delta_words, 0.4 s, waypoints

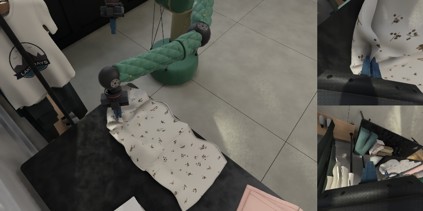R -228 713 935, -1 82 -57, 99 -7 -11, 0. L -169 814 482, 3 98 -20, 99 0 15, 4. Camera 1680, 1 84 55, 100 -2 0

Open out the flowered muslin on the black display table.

R open 1 L left 19 up 36 away 4 tipright 1 open 2
